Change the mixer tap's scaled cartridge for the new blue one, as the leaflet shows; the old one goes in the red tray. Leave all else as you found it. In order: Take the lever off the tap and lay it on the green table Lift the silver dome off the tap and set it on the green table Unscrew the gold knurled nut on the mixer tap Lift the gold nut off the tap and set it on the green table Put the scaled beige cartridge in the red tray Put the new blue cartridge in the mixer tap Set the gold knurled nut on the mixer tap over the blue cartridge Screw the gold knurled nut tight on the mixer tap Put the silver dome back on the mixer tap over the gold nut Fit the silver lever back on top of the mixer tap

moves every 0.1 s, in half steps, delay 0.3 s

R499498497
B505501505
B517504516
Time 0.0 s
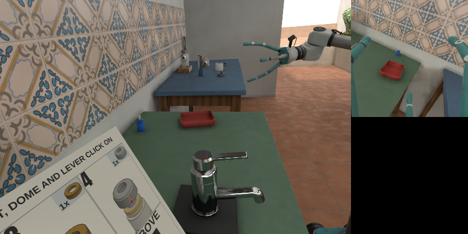C523 R581547505401507486488521597175t500404700i583548700m417548700e713539444

B531509529
B543512540
B549514546
B548514545
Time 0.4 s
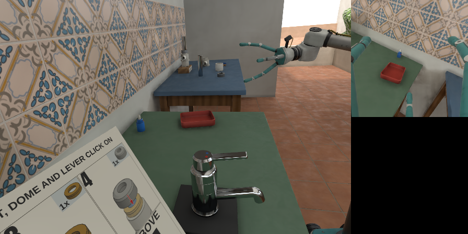C523 R570547500402506482483521596175t500404700i583548700m417548700e703539445

B540511538
B527507526
B512503512
hold
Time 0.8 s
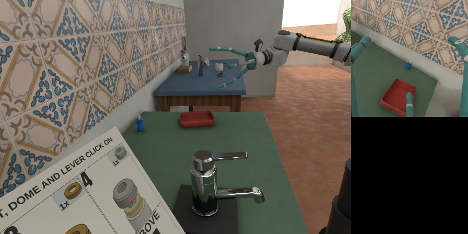C523 R534547481405507469471521593175t500404700i583548700m417548700e676539445

hold
hold
hold
hold
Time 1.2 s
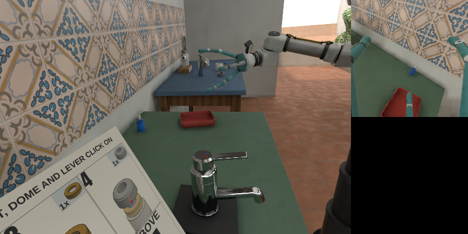C523 R530547478406507467469521593175t500404700i583548700m417548700e671539445

hold
hold
hold
R489498488t500503500i498499500m502499500
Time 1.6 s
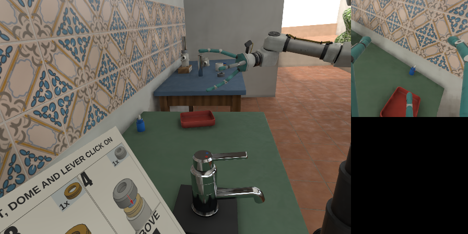C523 R530547478406507467469521593175t500404700i583548700m417548700e671539445

R475498476501500498500t500508500i493496500m507496500
R451498454503496495500t500512500i490494500m510494500
R431498434508492491500t500511500i490495500m510495500
R414498416514486483500t500511500i490495500m510495500
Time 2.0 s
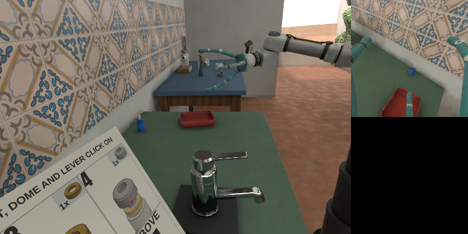C523 R529547477406507467469521593171t500408700i580546700m420546700e671539445

R408496407521480475500t500511500i491495500m509495500e439516575
R411494402530472469500t500511500i491494500m509494500e417516594
R415492400539466466500t500511500i491494500m509494500e391514608
R423490398549460465500t500511500i491494500m510494500e368506622
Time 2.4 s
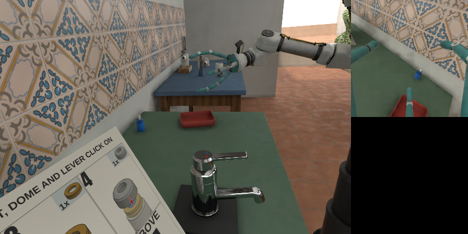C523 R516548463410518460463518591139t500425700i566538700m434538700e665541453

R429490397558456466500t500511500i490495500m510495500
R436492396565452470500t500511500i490495500m510495500
R444492395571450475500t500511500i490494500m510494500
R456492395574448481500t500511500i490494500m510494500
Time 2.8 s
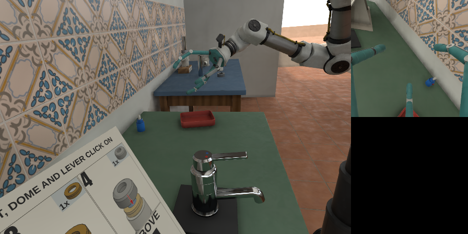C523 R503548444427546450445503583109t500440700i553531700m447531700e643543472

R465492396574446486500t500505499i494496499m506496499
R475496395571442489500t500501500i499500500m501500500e299438534
R481498393571438494500t500502500i497498500m503498500e305448495
R489498388567432496500t500516498i481489497m519489497e319460459
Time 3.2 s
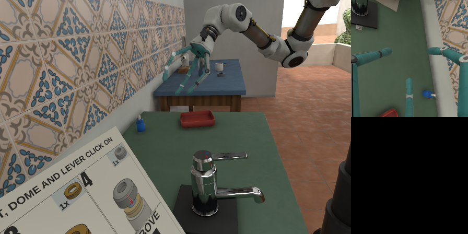C523 R495549426449575457421480558081t500453699i541524699m459524699e607535490

R497496384565430499500t500501500i499500500m500499500
R505496379559428500500t500499501i502501501m498501501e355466425
R513496377554428502500t500493501i508505501m492505501e366446435
R523498379549432505500t500498500e377428447
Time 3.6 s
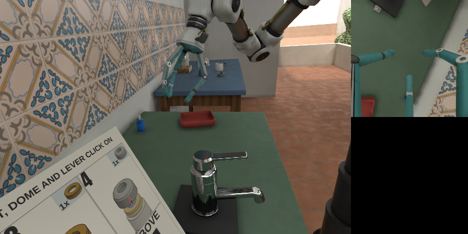C523 R493551409465591476406467512059t500462699i530518698m470517698e574528485

R532500380544436509500e390426445
R541504381540442512500e401432436
R550504380538446511500e405430419
R558504378535454508500e406422406
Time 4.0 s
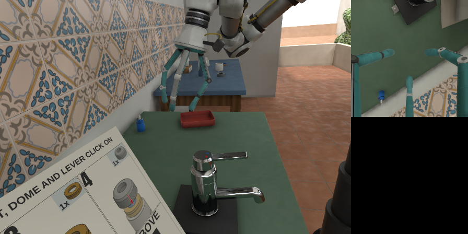C523 R496551389468594492413468463076t500456700i538522699m462522699e551517472

R565504378532462506500e410414389
R568504384526472505500e420412384
R570502393519480500500e434410385
R558502414510488499500e453418407
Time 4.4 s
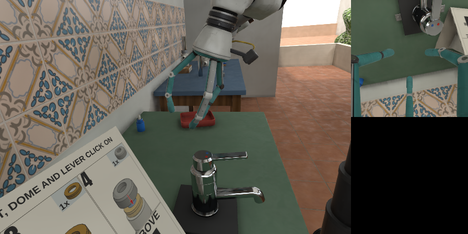C523 R505552369463593503430474433076t500455700i538523699m462522699e534504455

R545500438506494499500e469432434
R527500465e482456465
hold
hold
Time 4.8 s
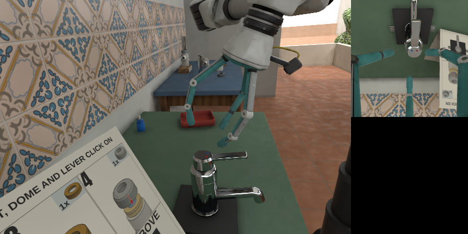C523 R515553353461592508437480425076t500455700i538523699m462522699e525490436

hold
hold
hold
R504498498
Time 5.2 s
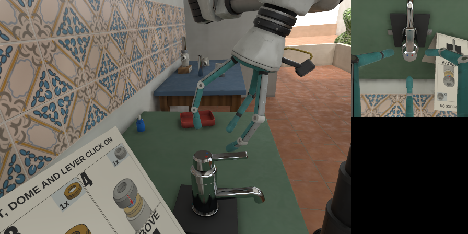C523 R517553351461592508437480425076t500455700i538523699m462522699e524488434

hold
R506496494
R506496494
hold
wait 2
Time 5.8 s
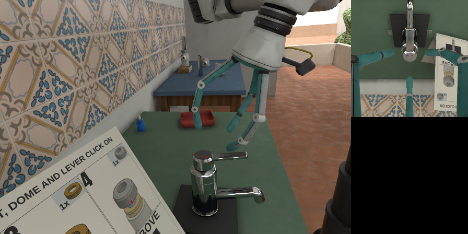C523 R517552351462592508437480425076t500455700i538523699m462522699e524488434

R486502503499500497500i500499500e495478516
R470510506498500492500t500511498i486492498m514492498e493464526
R456532509497500486500t500502500i498499500m502499500e497478534
R459556509496500483500t500508499i491495499m509495499e504504534
R467568507496500483500t500498501i504502501m496502501e509522527
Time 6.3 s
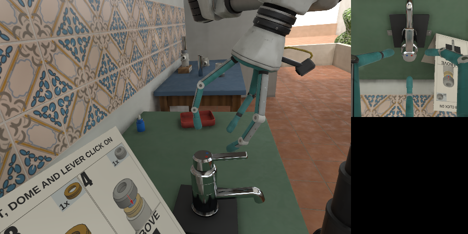C523 R515553351463593508437481425068t500459699i535520699m465520699e523485435

R478564505495500485500e510528521
R487552501496500488500t500496501i505503501m495503501e508522517
R493536500496500488500
R498520499
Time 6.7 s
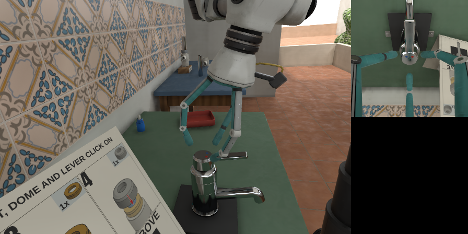C523 R509564353473596506435486426064t500461699i533519699m467519699e524487439

hold
hold
hold
hold
